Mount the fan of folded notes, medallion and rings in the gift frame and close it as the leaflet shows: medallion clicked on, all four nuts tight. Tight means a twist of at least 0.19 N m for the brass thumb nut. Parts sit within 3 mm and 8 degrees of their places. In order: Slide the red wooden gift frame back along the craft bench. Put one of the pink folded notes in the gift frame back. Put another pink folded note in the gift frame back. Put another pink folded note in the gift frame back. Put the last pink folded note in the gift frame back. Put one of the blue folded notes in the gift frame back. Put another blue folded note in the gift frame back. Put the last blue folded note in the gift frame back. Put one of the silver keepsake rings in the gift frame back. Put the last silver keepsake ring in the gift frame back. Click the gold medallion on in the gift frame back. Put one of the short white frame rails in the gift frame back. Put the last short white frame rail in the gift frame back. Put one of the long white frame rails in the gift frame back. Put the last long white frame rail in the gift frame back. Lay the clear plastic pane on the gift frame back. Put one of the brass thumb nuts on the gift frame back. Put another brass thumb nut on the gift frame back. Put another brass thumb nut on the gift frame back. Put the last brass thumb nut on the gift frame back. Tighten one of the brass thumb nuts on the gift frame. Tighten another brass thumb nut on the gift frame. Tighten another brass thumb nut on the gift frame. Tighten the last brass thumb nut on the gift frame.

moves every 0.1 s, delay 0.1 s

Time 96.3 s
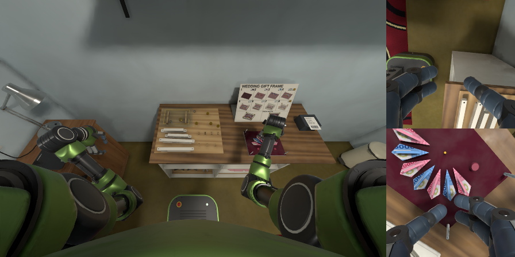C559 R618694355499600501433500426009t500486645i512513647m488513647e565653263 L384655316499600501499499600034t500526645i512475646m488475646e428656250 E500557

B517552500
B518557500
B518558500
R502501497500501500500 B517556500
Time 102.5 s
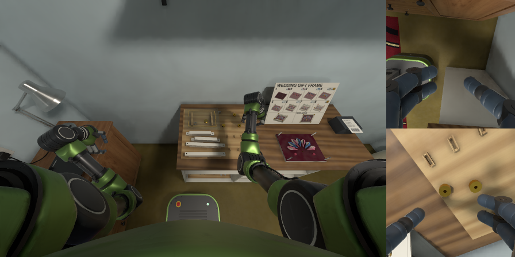C559 R598683374504598522417491556057t500463636i512537639m488537639e566644285 L385656317500600500499500600034t500526645i512475646m488475646e433655250 E500557

R480501514532550514500t500511493i500489491m500489491
R482502512531549518500t500501500i500501500m500501500
R484501512527549522500t500504498i500497499m500497499
R485501512521549526500t500504499i500496499m500496499
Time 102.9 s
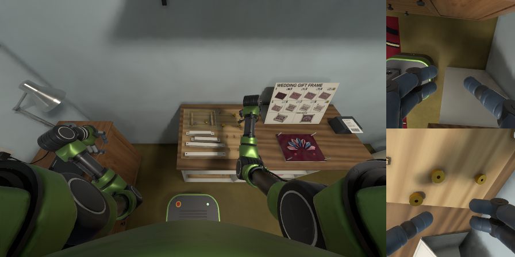C559 R591683380509585552466454582043t500471631i512530632m488530632e565647280 L385656317500600500499500600034t500526645i512475646m488475646e433655250 E500557

R485500512515550529500t500503499i500502500m500502500
R485500513508551531500t500506498i500499498m500499498
R484500513502551532500t500501500i500499499m500499499
R485499514494550532500t500502500i500496499m500496499
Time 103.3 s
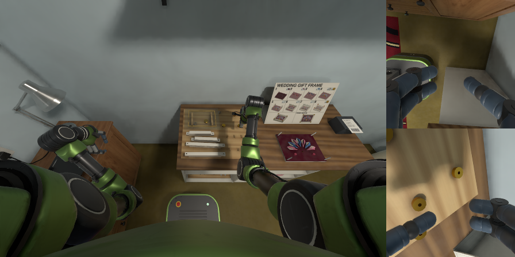C559 R585683385514582555536444575035t500476629i512528630m488528630e567646282 L385656317500600500499500600034t500526645i512475646m488475646e433655250 E500557

R485499516487549532500t500502499i500495499m500495499
R484498518480548529500t500499500i500497500m500497500
R482498518476548526500t500501500i500499500m500499500
R480498518476550522500t500498501i500499501m500499501
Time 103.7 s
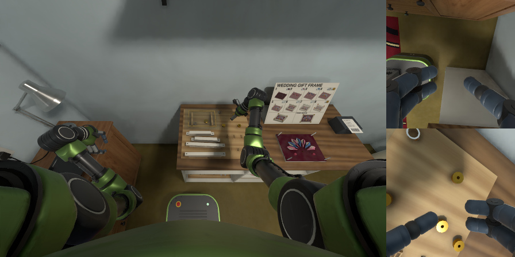C559 R580683391509595529587478545031t500476629i512524630m488524630e571636296 L385656317500600500499500600034t500526645i512475646m488475646e433655250 E500557

R478498518478553518500t500499501
R477498519483556513500
R476499519488558509500
R475501520494559505500
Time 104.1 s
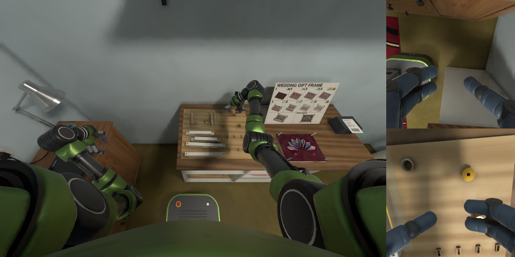C559 R572683398502600503599499483031t500475630i512524631m488523631e571627305 L385656316500600500499500600034t500526645i512475646m488475646e433655250 E500557

R473503521497560502500
R472506522500559501500
R473509522501557500500
R476517520502552499500
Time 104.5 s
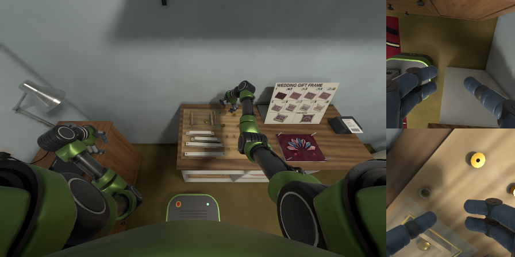C559 R562684406499600498564499423031t500475630i512524631m488523631e565629304 L385656316500600500499500600034t500526645i512475646m488475646e433655250 E500557

R479524516502545499500
R486530510502530499500
R493530504
R498522499
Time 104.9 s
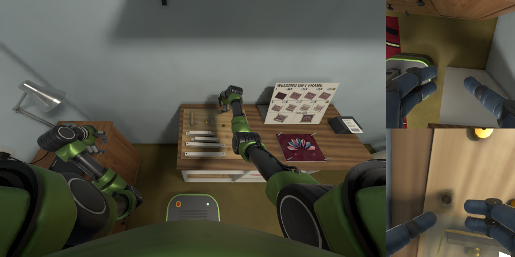C559 R557694411499600499527499404031t500475630i512523631m488523631e560628305 L385656316500600500499500600034t500526645i512475646m488475646e434655250 E500557

hold
R501503496501500499500
hold
R500499497
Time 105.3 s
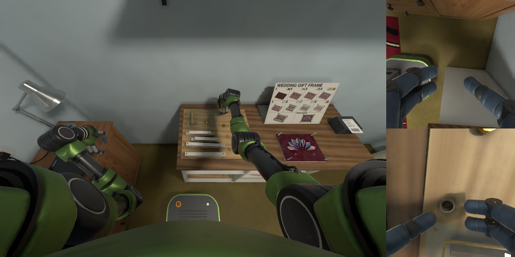C559 R557697411500600500527500404031t500475630i512523631m488523631e560629305 L385656316500600500499500600034t500526645i512475646m488475646e433655250 E500557

R500501498
R499509500
R499517501501500499500
R499520500
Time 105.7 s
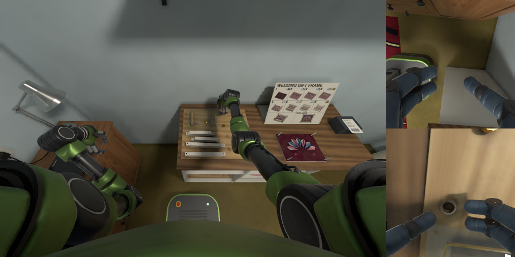C559 R556700412500600500527500404031t500475630i512523631m488523631e559627307 L385656316500600500499500600034t500526645i512475646m488475646e433655250 E500557

R499517496
R500509495
hold
R500499494
